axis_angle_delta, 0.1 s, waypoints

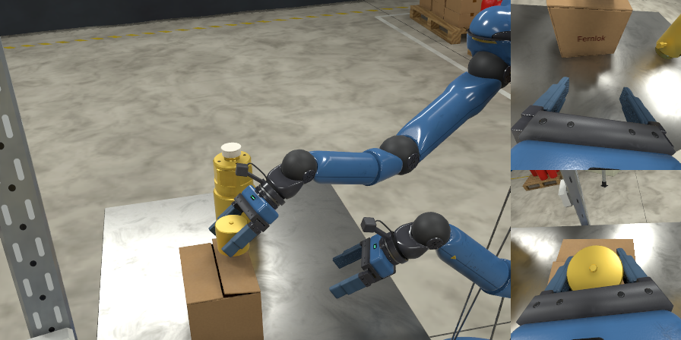R 850 92 203, 80 16 -57, 20 -98 1, 74. L 612 152 104, 76 -30 -57, -36 -93 0, 94. Camera 944 1151 916, -14 -88 -46, -98 19 -6

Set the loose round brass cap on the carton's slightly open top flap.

right position: 0.3 0.3 -1.7; rotation: 0.74 -0.62 0.25 0.2; gripper: 6.0
left position: -0.1 -0.1 0.2; rotation: 0.05 -0.82 -0.57 0.1
